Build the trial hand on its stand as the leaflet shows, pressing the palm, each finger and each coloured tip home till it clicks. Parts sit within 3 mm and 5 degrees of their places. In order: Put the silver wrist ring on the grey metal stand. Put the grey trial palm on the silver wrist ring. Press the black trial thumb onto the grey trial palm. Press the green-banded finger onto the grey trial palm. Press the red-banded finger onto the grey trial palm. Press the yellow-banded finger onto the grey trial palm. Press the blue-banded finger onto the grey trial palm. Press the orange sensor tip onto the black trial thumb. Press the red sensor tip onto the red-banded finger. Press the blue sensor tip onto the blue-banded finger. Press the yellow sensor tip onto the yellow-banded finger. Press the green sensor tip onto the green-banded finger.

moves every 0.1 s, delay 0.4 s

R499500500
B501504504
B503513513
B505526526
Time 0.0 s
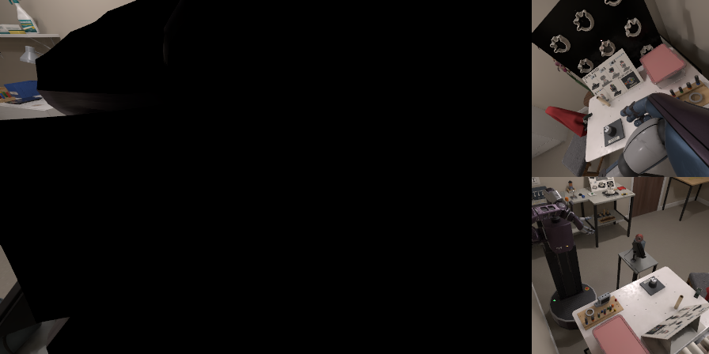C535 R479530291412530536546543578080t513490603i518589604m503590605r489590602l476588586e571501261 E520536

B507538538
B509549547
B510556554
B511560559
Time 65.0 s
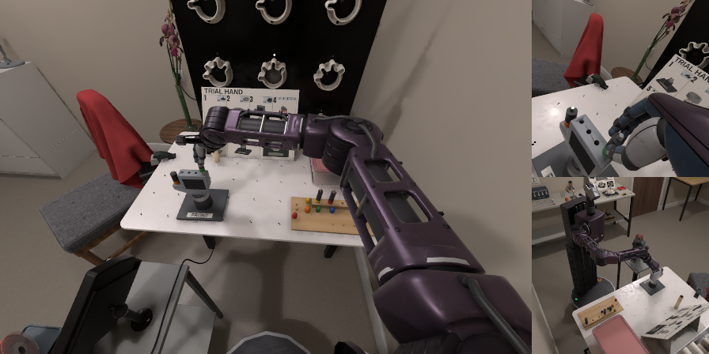C546 R454600359471595489462499592009t513528604i520549605m506551605r492536547l482535543e540557321 E486546

R499507498t503521492i498490497m499489495
R499509499t503521491i498490496
R499509499
R500509499
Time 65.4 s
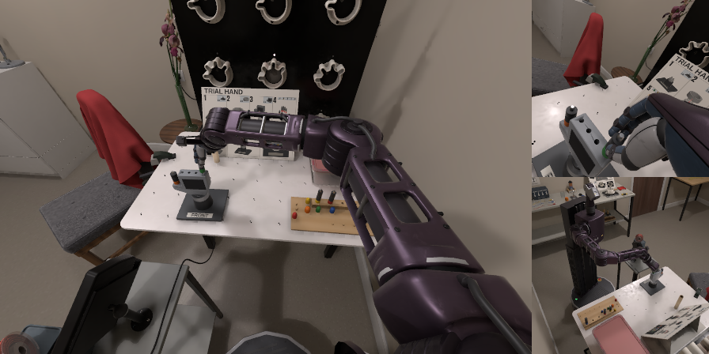C546 R454601359471595489462499592009t513529604i520549605m505551605r492536547l482535543e540558321 E486546

R500511499t501520492i497490496
Rm499488495
hold
R500506499
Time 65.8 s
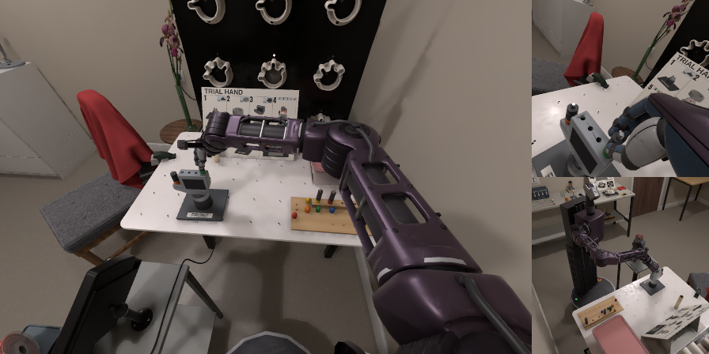C546 R453603359470595490462498592008t514529604i521549605m505551605r492536547l482535543e540559321 E486546

R500502499
R500499500
R500497500
R501497499
R501497499
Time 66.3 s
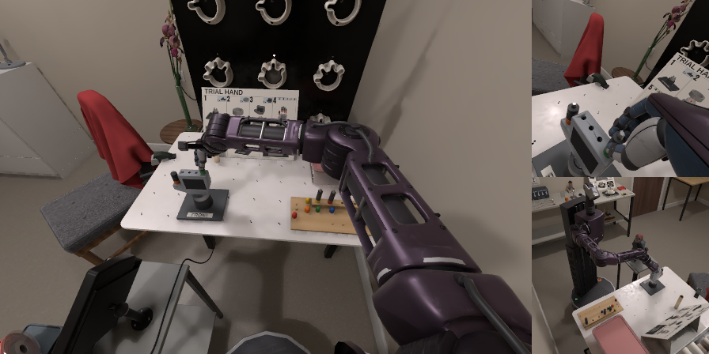C546 R453603359470595490462498592008t514530604i520549605m504551605r492536547l482535543e540559321 E486546

hold
hold
R500498499t500510496i499494498m501494497
R500499499t500499500i500499500m500499500
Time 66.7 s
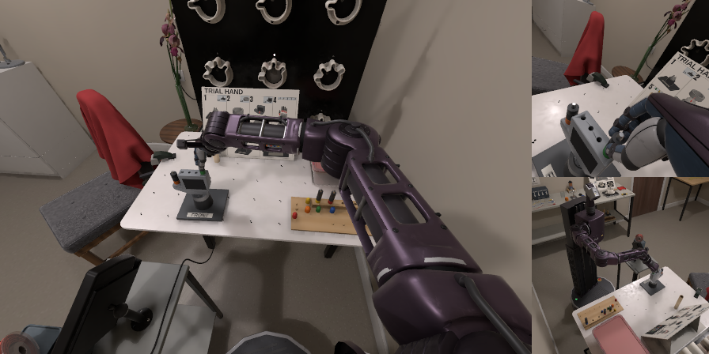C546 R454603359471595489462499592008t514529604i520549605m504551605r492536547l482535543e540559321 E486546

Rt500498500i500502500m500502500
R501498499t500496500i500504500m499504500
R501487499t500490500i500512500m500511500r500500501l500500501e501489501
R505475499t499489500i500513499r500500503l500500503
R521475498500502500500i499510499m501507500r500499504l500499503
R539482497500505500500t499496500i499503500m502502500r500497504l501498505
R550492497500507500500r500498505
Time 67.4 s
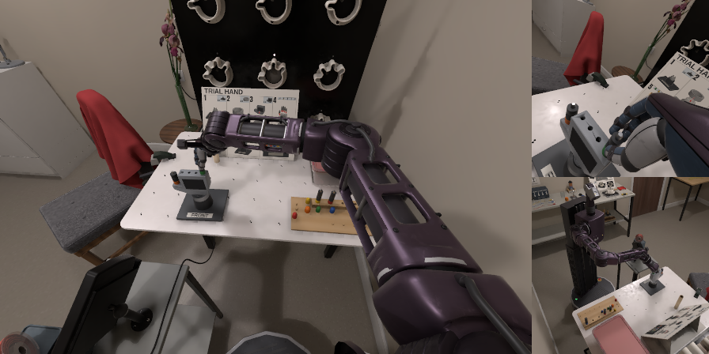C546 R454601359471595489462499592018t513524604i521554605m503556605r492536547l482535543e540557321 E486546

R553501497499508500500l500500502
R554507498499508500500i500499500l500500501e548501488
R553509497499508500500r500500502l500500501
R552510497500508500500r500500501
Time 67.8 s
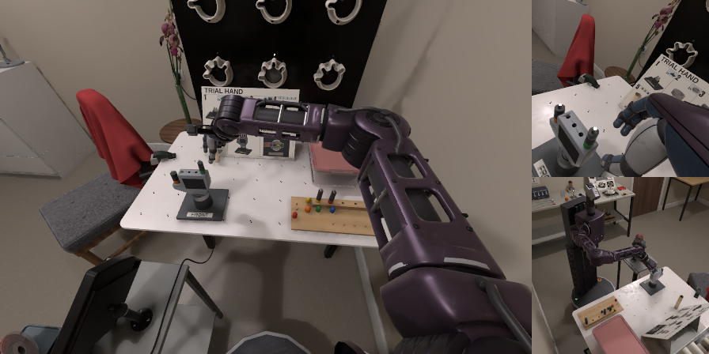C546 R465593359470595491466498594034t513516604i520564605m505562605r492534552l482534547e549553320 E486546

R552512497499508500500
R552513498499508500500
R551514497500508500500e538504476
R551515497500508500500
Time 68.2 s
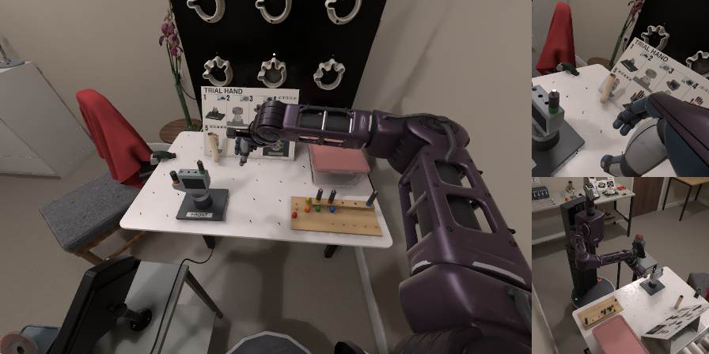C546 R490596358469595495479498598034t513516604i520562605m505562605r492534555l482533549e573554314 E486546

R550515497499508500500
R551516498499508500500
R550516498500508500500
R550517498500508500500
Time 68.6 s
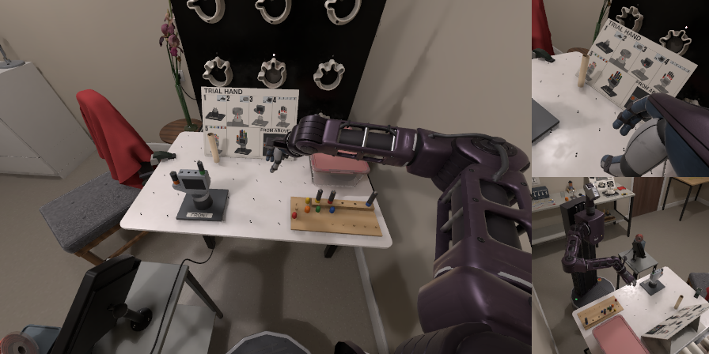C546 R511603358467595498490499600034t513516604i520562605m505562605r492534555l482533549e589558305 E486546

R550518498500508500500
R550519498500509500500
R548521498500509500500
R547523499500508500500
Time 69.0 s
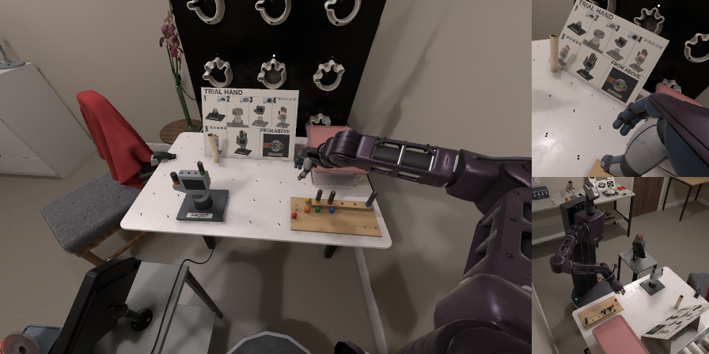C546 R533610358467594501502499600034t513516604i520562605m505562605r492534555l482533549e601560293 E486546

R545525499500507500500
R536525499500506500500
R523523500500504500500
R510514500500502500500
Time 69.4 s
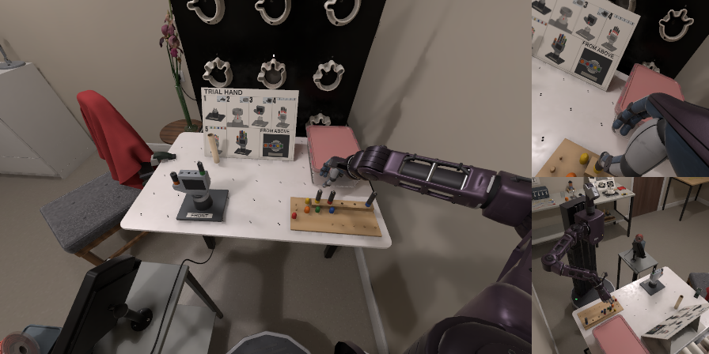C546 R553619358467594505514500599034t513516604i520562605m505562605r492534555l482533549e608561283 E486546

R502505500
hold
hold
hold
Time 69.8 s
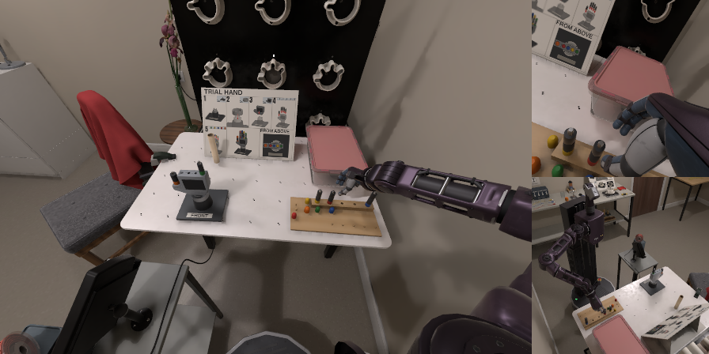C546 R565628358467594507520500598034t512516604i520562605m505562605r492534555l482533549e609562280 E486546

hold
hold
R498499500
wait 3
R494511501t500504500i500495500m500495500
R489521501500501500500
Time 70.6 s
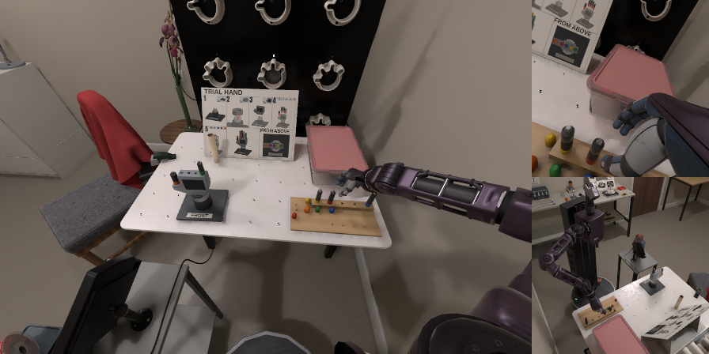C546 R565628359467594507520500598034t513516604i520562605m505562605r492534555l482533549e609562280 E486546

R488521501i500495500m500495500e493505512
R491514501t500504500i500495500m500495500e494502510
R495506501i500495500m500495500e498502503
Rt500503500i500495500m500495500
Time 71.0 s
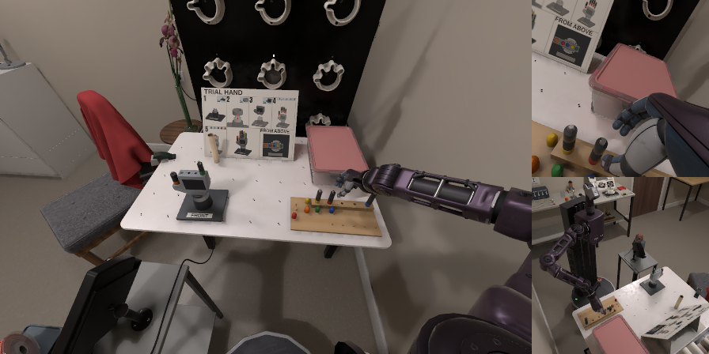C546 R563632359467594507521500598028t513518604i520559605m505559605r492534555l482533549e608564282 E486546

Rt500503500i500495500m500495500
Rt500503500i500495500m500495500
Rt500504500i500495500m500495500
Rt500499500i500495500m500494500
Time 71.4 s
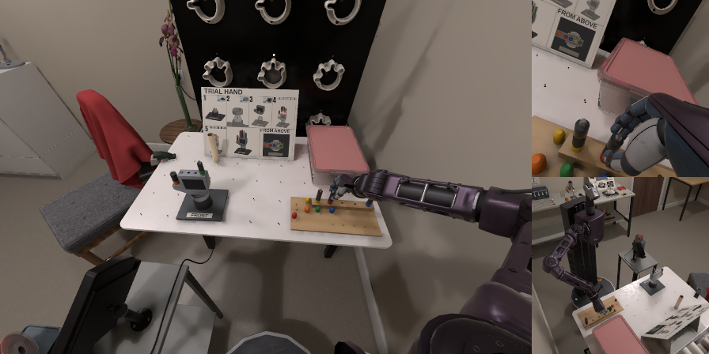C546 R560636359467594507521500598020t513522604i520554605m505554605r492534555l482533549e606565284 E486546

Rt500502500i500499500m500498499
Rt500507498i499498499m500497498r500500499
Rt501514496i499497498m499497497r500500497l500500498
Rt501514496i499496498m499495497l501500498
